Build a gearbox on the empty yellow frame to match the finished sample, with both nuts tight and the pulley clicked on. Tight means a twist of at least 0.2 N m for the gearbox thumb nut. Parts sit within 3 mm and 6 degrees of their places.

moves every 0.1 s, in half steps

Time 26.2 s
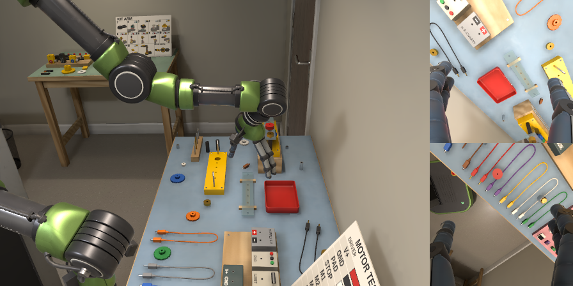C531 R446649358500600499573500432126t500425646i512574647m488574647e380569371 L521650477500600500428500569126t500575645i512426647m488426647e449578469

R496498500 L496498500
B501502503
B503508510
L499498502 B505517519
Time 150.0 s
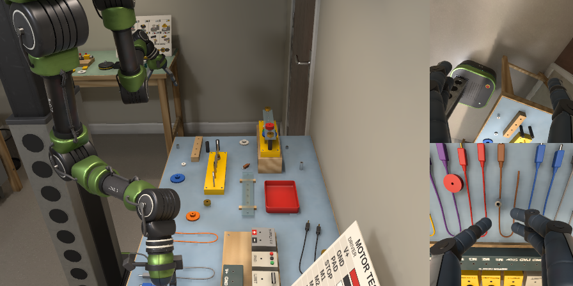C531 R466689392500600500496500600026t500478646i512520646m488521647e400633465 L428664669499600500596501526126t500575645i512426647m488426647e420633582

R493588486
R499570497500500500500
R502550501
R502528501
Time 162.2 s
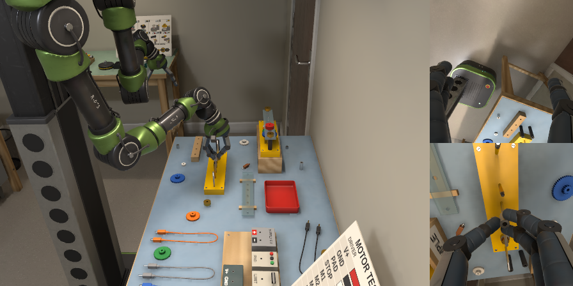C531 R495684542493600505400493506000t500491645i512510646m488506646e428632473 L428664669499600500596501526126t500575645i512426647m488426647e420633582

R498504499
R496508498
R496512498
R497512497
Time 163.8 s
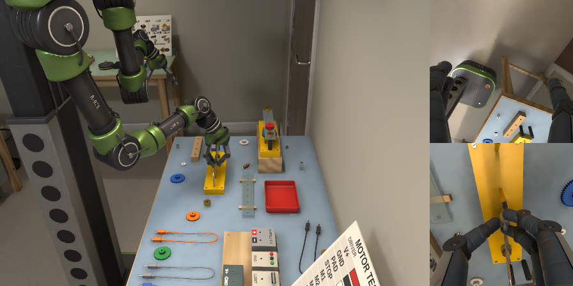C531 R495693542493600505400493506000t500491645i512510646m488506646e428632472 L428664669499600500596501526126t500575645i512426647m488426647e420633582

R498512499
R498512499
R498514499
R499514497
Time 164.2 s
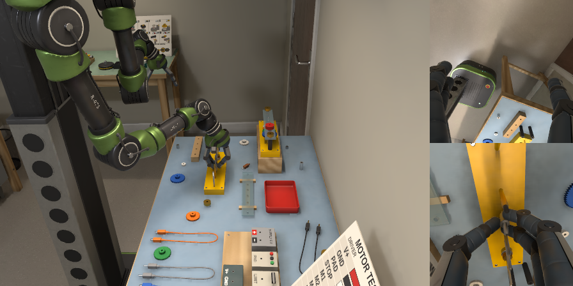C531 R495695542493600505400493506000t500491645i512510646m488506646e428632472 L428664669499600500596501526126t500575645i512426647m488426647e420633582

R499514497
R500512500
hold
hold
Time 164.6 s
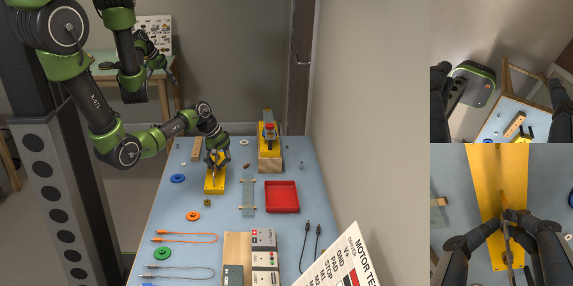C531 R495697542493600505400493506000t500491645i512510646m488506647e429632473 L428664669499600500596501526126t500575645i512426647m488426647e420633582

hold
hold
Rt500502499i500497499
Rt500501500i500499500
Rt500499500i500501500m500501500
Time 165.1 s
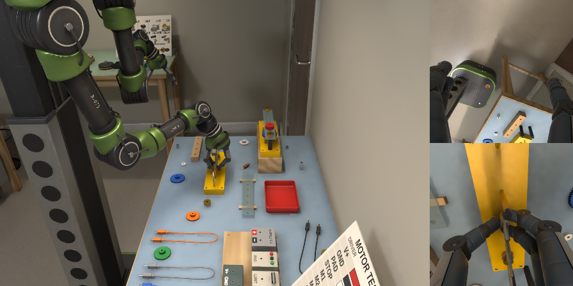C531 R495697542493600505400493506000t500491645i512510646m488506647e429632473 L428664669499600500596501526126t500575645i512426647m488426647e420633582

Rt500498500i500502500m500502500
Rt500496500i500503500m500504500
Rt500495500i500504500m500505500
Rt500490500i500511500m500514500
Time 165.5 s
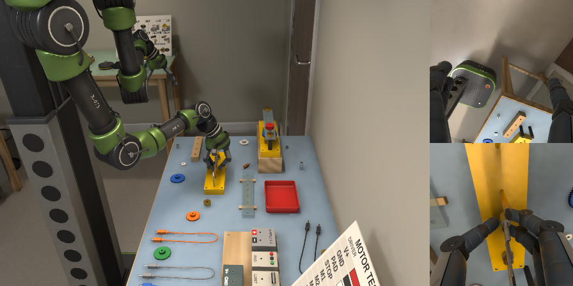C531 R495697542493600505400493506006t500488646i512514646m488508646e429632473 L428664669499600500596501526126t500575645i512426647m488426647e420633582

Ri500512500m500515500
Rt500494500i500508500m500511500
Ri500501500m500504500
Ri500497500m500499500
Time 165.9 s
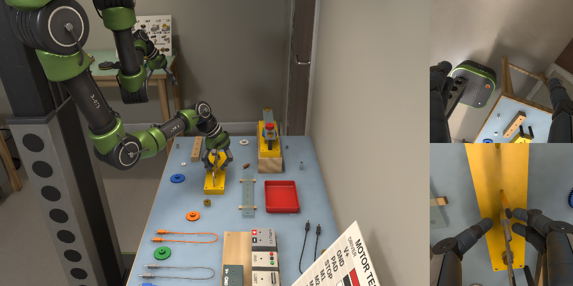C531 R495697542493600505400493506026t500479646i512523646m488522646e429632473 L428664669499600500596501526126t500575645i512426647m488426647e420633582

hold
hold
hold
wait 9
R499480497 L505502485t500493500i500507500m500507500
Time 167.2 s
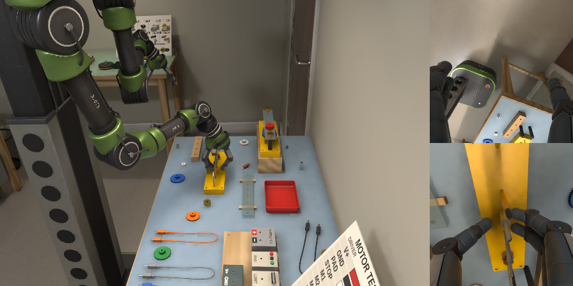C531 R495697542493600505400493506024t500479646i512520646m488520646e429632473 L428664669499600500596501526126t500575645i512426647m488426647e420633582

R499460497 L513504471501502498500t500488500i500512500m500512500
R499432497499500497500 L524508452t500488500i500512500m500512500
R498414495 L532510438501504498500t500489500i500511500m500511500
R499406487499502497500 L536512429500506500500t500489500i500511500m500511500
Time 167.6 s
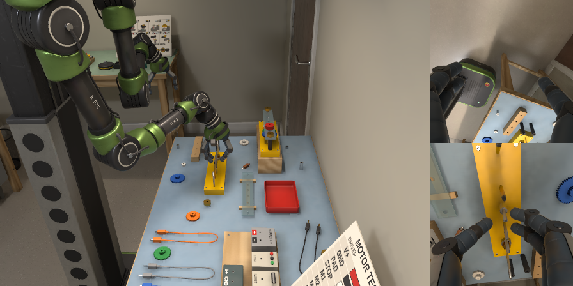C531 R495685542494600505400494506024t500479646i512520646m488520646e428632472 L433666660500600500597500525102t500560646i512441647m488441647e421634575

R499408473498504499500 L537514427500506500500t500489500i500511500m500511500
R500424450498510499500 L535514426500506500500t500489500i500511500m500511500
R501444428498516499500 L533514425500506500500t500489500i500511500m500511500
R503464409496520500500 L530516423500506500500t500489500i500511500m500511500
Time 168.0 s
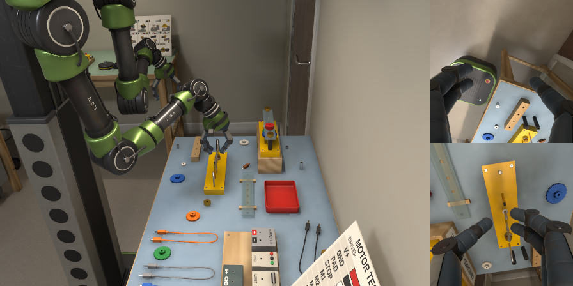C531 R496673533495600504401495513024t500479646i512520646m488520646e426633469 L440668648499600500598501521075t500547646i512455647m488455647e421635562

R505474401496522500500 L528518423501506498500t500489500i500511500m500511500
R505478399496522498500 L524520421501508498500t500489500i500512500m500512500
R506478398498522499500 L523522423501508498500t500488500i500512500m500512500
R503478396498524499500 L522526422500508500500t500488500i500512500m500512500
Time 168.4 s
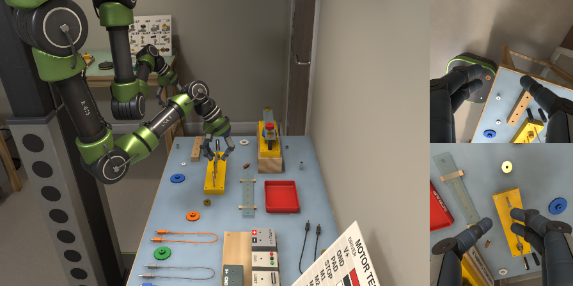C531 R497669515496600504404495526024t500479646i512520646m488520646e422634462 L444672634500600501599500517048t500533646i512468647m488468647e420634548

R498478396496524498500 L522528422500508500500t500487500i500513500m500513500
R494478396496524498500 L520532421498510499500t500492498i500506499m500506499
R490476399496524498500 L517534422498510499500t500497500i500503500m500503500
R488476400496526498500 L515534423499510497500t500493498i500505499m500505499
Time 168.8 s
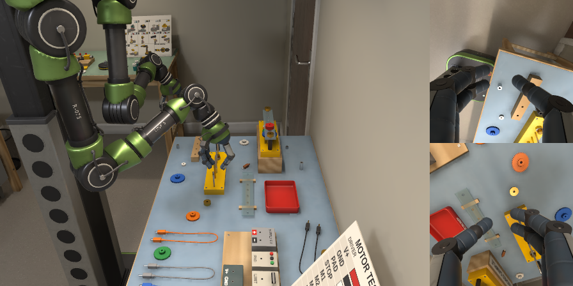C531 R496665498497600503408497540024t500479646i512520646m488520646e416635455 L448678621499600500599501511030t500524645i512477647m488476647e417631536

R485476401496526498500 L513530422501510498500t500485495i500512497m500512497
R481476404496526498500 L511530422501510498500t500497499i500503499m500503499
R479474405498528499500 L511532422500510500500t500504502i500498501m500498501
R474474405498528499500 L512536424500508500500t500508503
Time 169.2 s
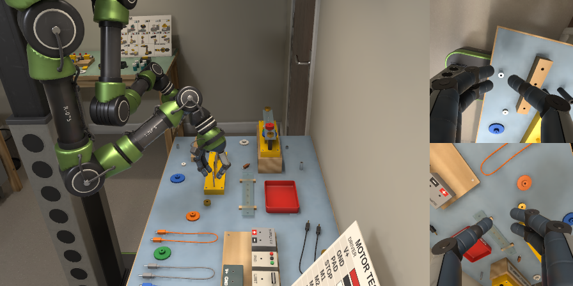C531 R493661481499600502416498554024t500479646i512520646m488520646e409635451 L450684607500600501600500505021t500519645i512481646m488481646e412626524

R474474407498528499500 L513542431500508500500i500497501m500497501
R474478416496524498500 L509546449
R477482428496520498500 L505548469501504498500
R482486446496516498500 L501542487
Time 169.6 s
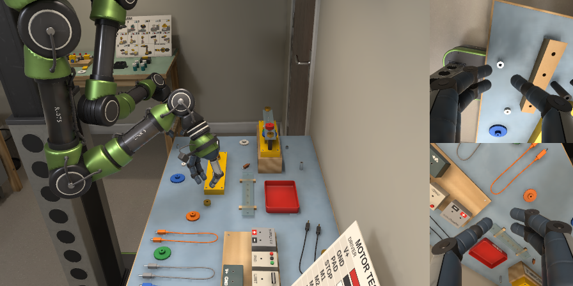C531 R489657466500600501425499566024t500479646i512520646m488520646e402634449 L452691599500600501600500502026t500522645i512479647m488479647e405622519

R488488464496512498500 L500532496
R494494480 L500518500
hold
hold
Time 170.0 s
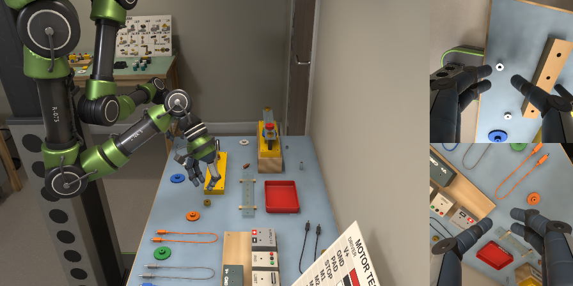C531 R488656463500600500427500569024t500479646i512520646m488520646e400634449 L452695599500600501600500502026t500522645i512479647m488479647e405622519

R498498499
L497500501
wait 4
R499500502
hold
hold
hold
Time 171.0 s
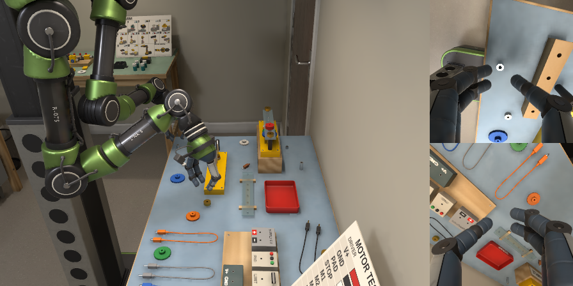C531 R488656463500600500427500569024t500479646i512520646m488520646e400634449 L452695599500600501600500502026t500522645i512479647m488479647e405622519

L500504500
L500512500
L501522503
L501528503
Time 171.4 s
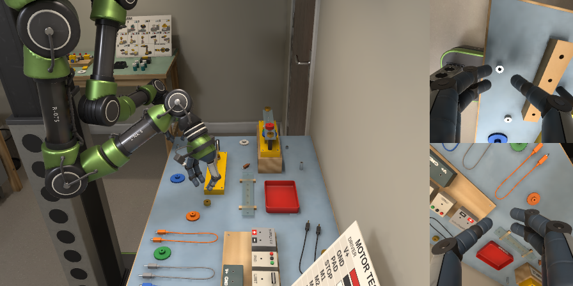C531 R488656463500600500427500569024t500479646i512520646m488520646e400634449 L452697599500600501600500502026t500522645i512479647m488479647e405622519

L501532503
L501532503
L501530503
L500526500
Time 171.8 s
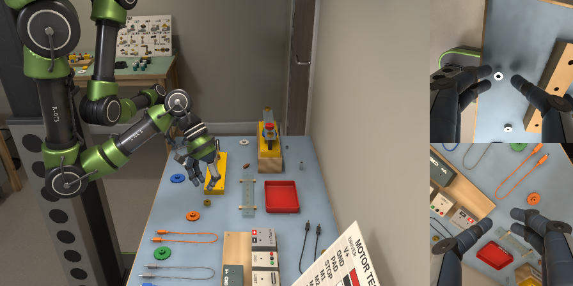C531 R488656463500600500427500569024t500479646i512520646m488520646e400634449 L453703600500600501600500502026t500522645i512479647m488479647e405623521

L500520500
L498514499
hold
hold
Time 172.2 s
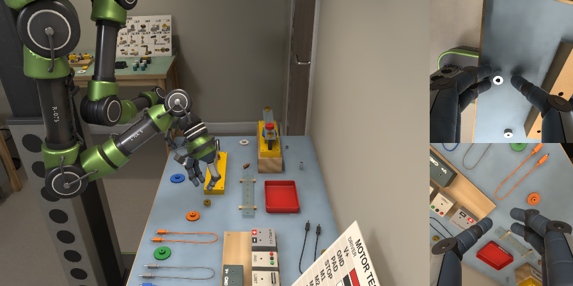C531 R488656463500600500427500569024t500479646i512520646m488520646e400634449 L453705599500600501600500502026t500522645i512479647m488479647e406624522

L500502500
hold
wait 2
L498500504
hold
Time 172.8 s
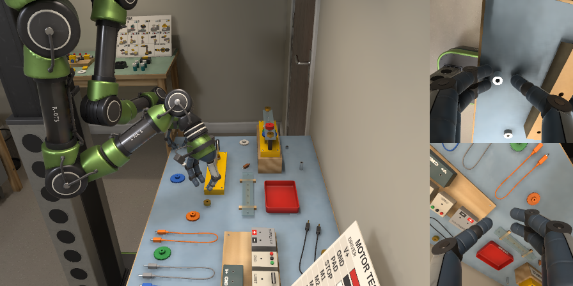C531 R488656463500600500427500569024t500479646i512520646m488520646e400634449 L453705600500600501600500502026t500522645i512479647m488479647e406624522

L498500504
hold
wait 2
Lt500496500i500505500m500505500
hold
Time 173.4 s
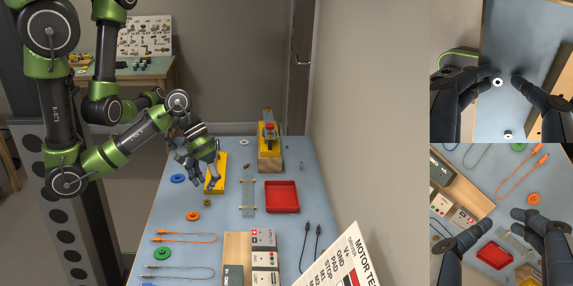C531 R488656463500600500427500569024t500479646i512520646m488520646e400634449 L453705600500600501600500502024t500521645i512480647m488480647e406624522

Lt500496500i500505500m500505500
Lt500496500i500505500m500505500
Lt500496500i500505500m500505500
Lt500496500i500505500m500505500
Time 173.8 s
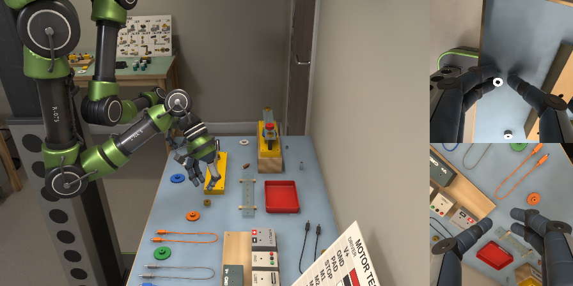C531 R488656463500600500427500569024t500479646i512520646m488520646e400634449 L453705600500600501600500502013t500516645i512486647m488486647e406624522

Lt500496500i500505500m500505500
Lt500496500i500505500m500505500
Lt500496500i500505500m500505500
Lt500498500i500505500m500505500
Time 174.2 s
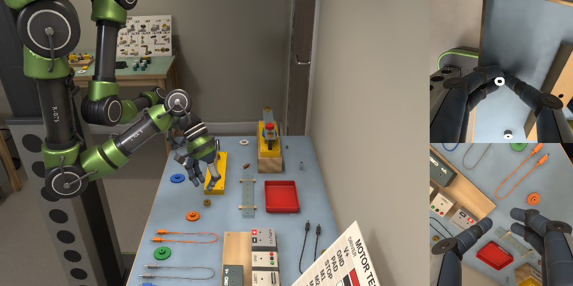C531 R488656463500600500427500569024t500479646i512520646m488520646e400634449 L453705600500600501600500502004t500512646i512491647m488491647e406624522

Li500502499m500502499
Lt500495498i500503498m500504498
Lt500494497
Lt500493497i500504498m500505498
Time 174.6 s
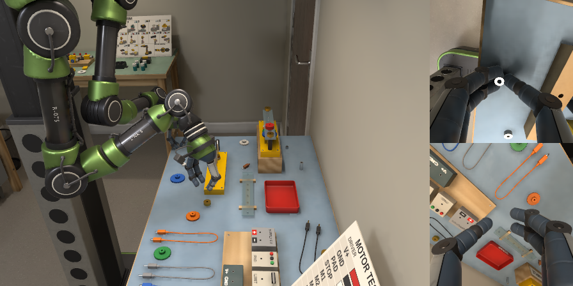C531 R488656463500600500427500569024t500479646i512520646m488520646e400634449 L453705600500600501600500502001t500511645i512493646m488492647e406624522

Li500503499
Lt500495499m500506498
L499498502
L499482502
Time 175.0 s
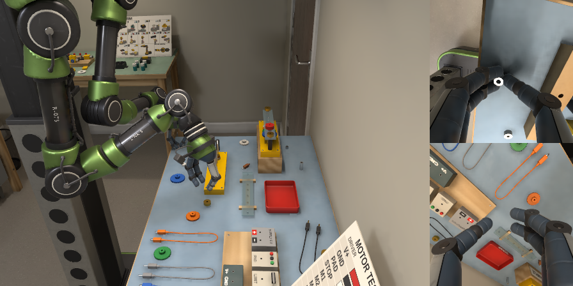C531 R488656463500600500427500569024t500479646i512520646m488520646e400634449 L453705600500600501600500502000t500510645i512494646m488492647e406624522

L503462503500502500500
L520442513500504500500
L542432528500506500500
L563436541500508500500
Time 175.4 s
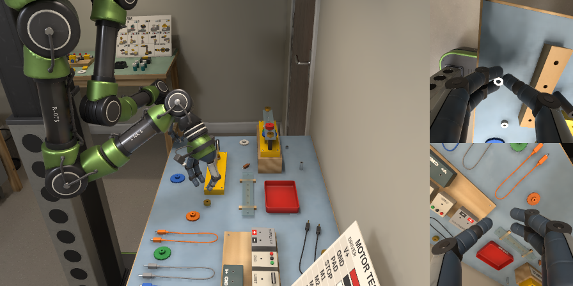C531 R488656463500600500427500569024t500479646i512520646m488520646e400634449 L456697602500600501600500500000t500510645i512494646m488491647e404625524

L577446548500510500500
L588454533498512499500
L594458516498512499500
L593458487498514499500
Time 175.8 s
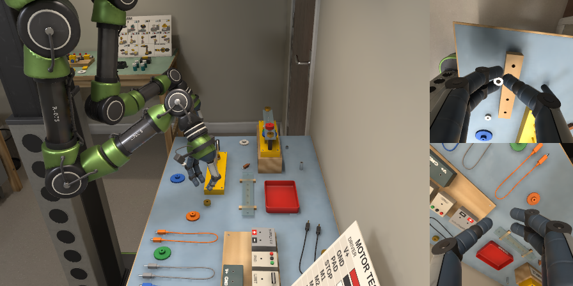C531 R488656463500600500427500569024t500479646i512520646m488520646e400634449 L470689608500600501600500493000t500510645i512494646m488491647e404630538

L591458468500514500500i500501500m500507497
L588460454501514498500
L585464446501514498500
L582468438499514497500
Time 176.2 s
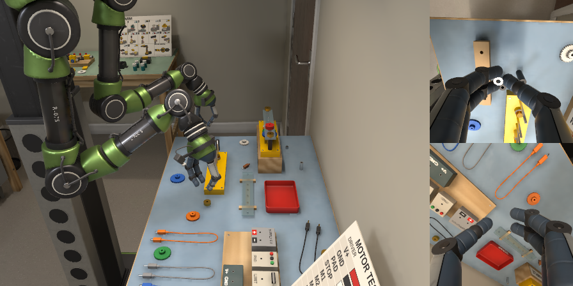C531 R488656463500600500427500569024t500479646i512520646m488520646e400634449 L486682602500600501599500485000t500510645i512493646m488492647e403632548

L577468431498516499500
L566472420498516499500
L552476409498516499500
L527486400499514497500
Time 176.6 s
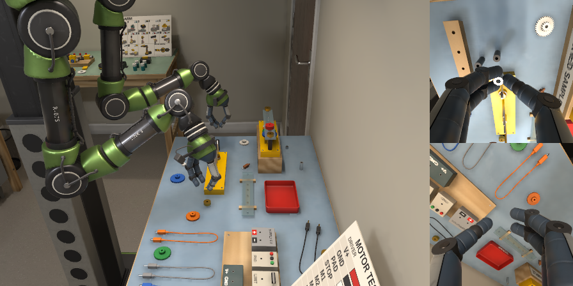C531 R488656463500600500427500569024t500479646i512520646m488520646e400634449 L498677588500600501597501476000t500509645i512493646m488492647e404633555

L508494394499512497500
L490500390498512499500
L481502391498512499500
R497498501 L474504392498512499500
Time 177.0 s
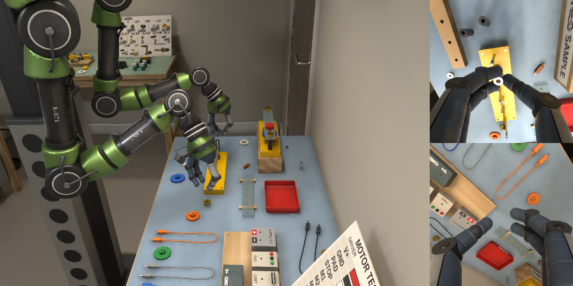C531 R488656463500600500427500569024t500479646i512520646m488520646e400634449 L499676570500600501595500468000t500509645i512493646m488492647e398632559

L474506396498510499500
L478514411498508499500
L484524432498508499500
L490532458
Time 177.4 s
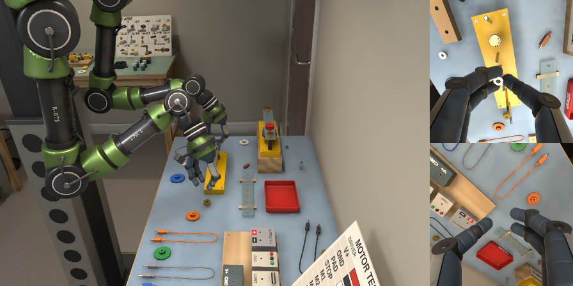C531 R488656463500600500427500569024t500479646i512520646m488520646e400634449 L495679554500600501593500463000t500509645i512493646m488492647e393631566

L494530480
L497520492
hold
L500502500
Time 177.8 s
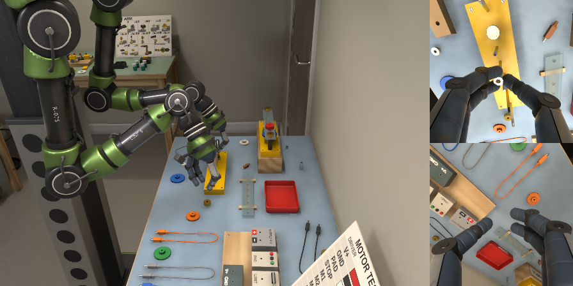C531 R488656463500600500427500569024t500479646i512520646m488520646e400634449 L495683551501600500593500462000t500509645i512493646m488492647e392630567

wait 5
L500498500
hold
hold
hold
L498502499501500503500
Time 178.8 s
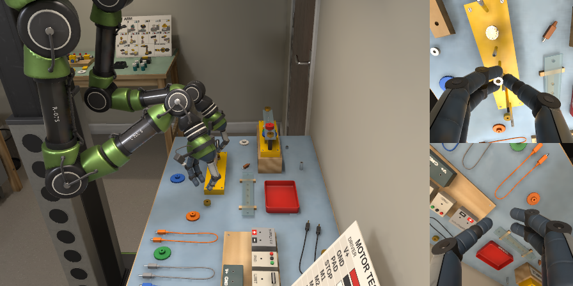C531 R488656463500600500427500569024t500479646i512520646m488520646e400634449 L495683551501600500593500462000t500509645i512493646m488492647e392630567

L499504497499500506500
L501504498499500508500
L501504498499500508500
L501502498
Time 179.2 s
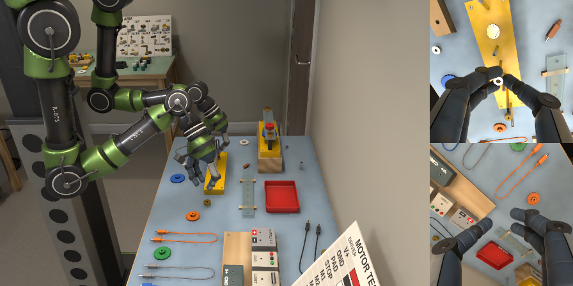C531 R488656463500600500427500569024t500479646i512520646m488520646e400634449 L495684551496600500592503462000t500509645i512493646m488492647e395631566

L501502498500500504500
hold
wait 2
L496500498
hold
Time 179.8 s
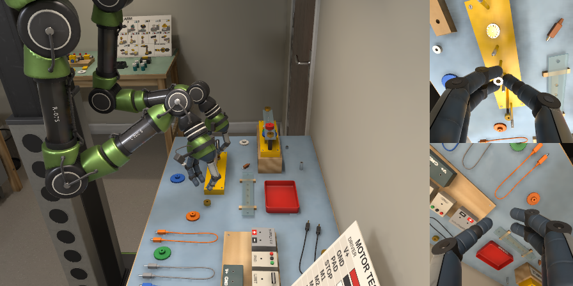C531 R488656463500600500427500569024t500479646i512520646m488520646e400634449 L495684550495600500592505462000t500509645i512493646m488492647e396632566

L496502500
L497502501
hold
L500502500
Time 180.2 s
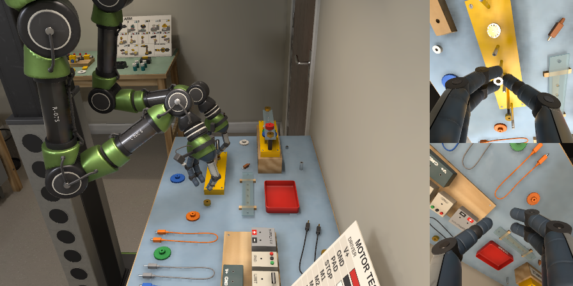C531 R488656463500600500427500569024t500479646i512520646m488520646e400634449 L495685550495600500592505462000t500509645i512493646m488492647e396631566

hold
hold
L498498499
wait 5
L499502502
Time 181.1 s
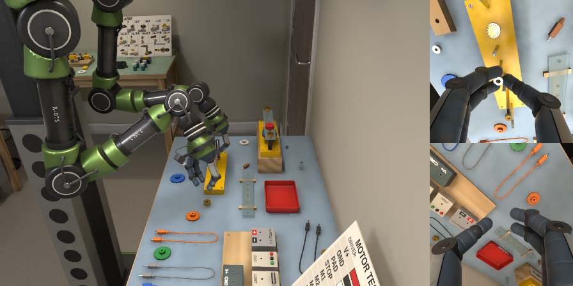C531 R488656463500600500427500569024t500479646i512520646m488520646e400634449 L495685550495600500592505462000t500509645i512493646m488492647e396631566

hold
hold
L498500499
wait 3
L498502499
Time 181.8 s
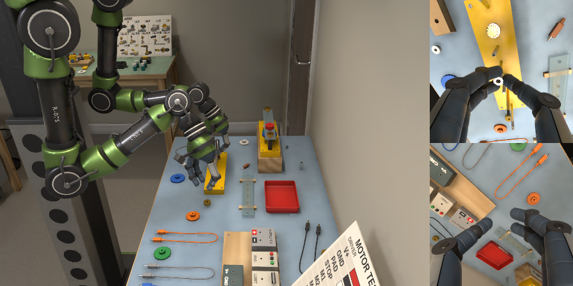C531 R488656463500600500427500569024t500479646i512520646m488520646e400634449 L495685550495600500592505462000t500509645i512493646m488492647e396631566

L497508501
L497512501
L499512502
L500512500
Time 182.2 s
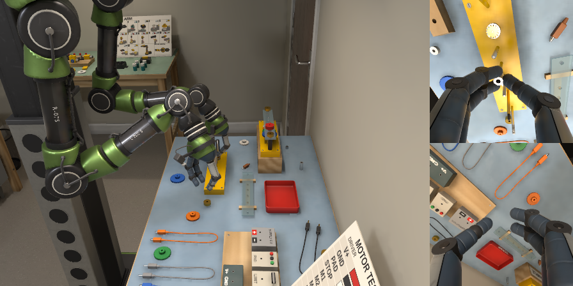C531 R488656463500600500427500569024t500479646i512520646m488520646e400634449 L495687551495600500592505462000t500509645i512493646m488492647e396631566

L500512500
L500514500
L498514499
L498512499
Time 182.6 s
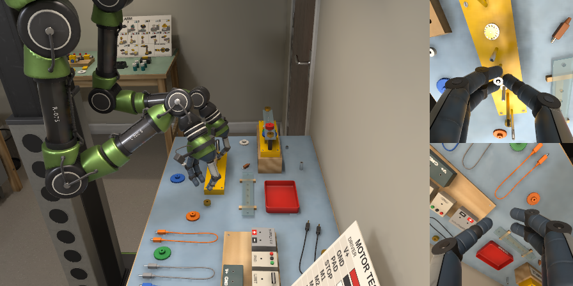C531 R488656463500600500427500569024t500479646i512520646m488520646e400634449 L495690551495600500592505462000t500509645i512493646m488492647e396632566

L498512499
L498512499
L498512499
L498512499
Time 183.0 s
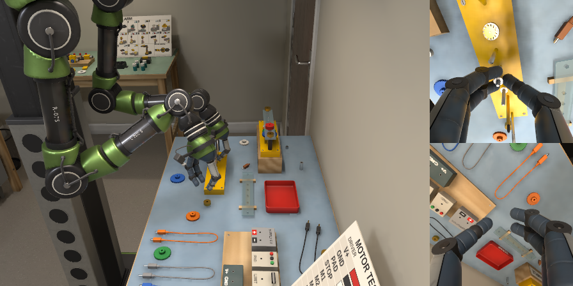C531 R488656463500600500427500569024t500479646i512520646m488520646e400634449 L495692550495600500592505462000t500509645i512493646m488492647e396632566

L498514499
L498514499
L500512500
L500512500
